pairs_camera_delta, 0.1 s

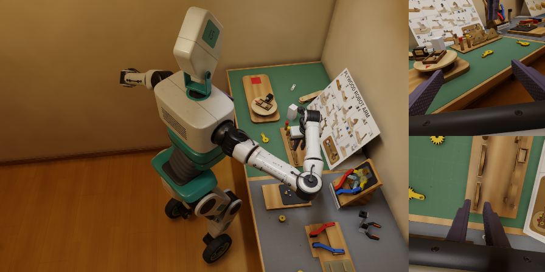R 436 52 1597, 3 48 87, 100 -9 1, 24. L 113 -153 1828, 85 48 -22, -51 68 -52, 128. Base. Camera 1407, -5 -63 -77

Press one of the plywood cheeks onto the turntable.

R: position x=+1 y=+8 z=+14 rotation rx=+0.0 ry=+0.1 rz=+0.0 | L: position x=+0 y=+0 z=+0 | base forward=+0 left=+0 turn_left=+0.0
